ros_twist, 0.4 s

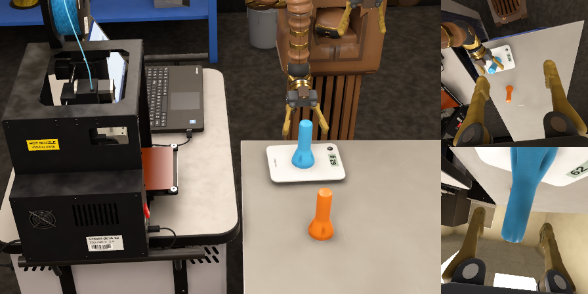R 521 -152 84, 91 0 -42, 0 100 0, 100. L 431 -1 354, 0 0 -100, 0 100 0, 100. Camera 2094 -467 1260, -79 3 -61, 5 100 -1

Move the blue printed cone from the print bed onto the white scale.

right_twist: {linear: {x: -0.060, y: -0.003, z: 0.148}, angular: {x: 0.00, y: 0.00, z: 0.00}}
right_gripper: {position: 0.100}
left_twist: {linear: {x: 0.000, y: 0.000, z: 0.000}, angular: {x: 0.00, y: 0.00, z: 0.00}}
left_gripper: {position: 0.100}
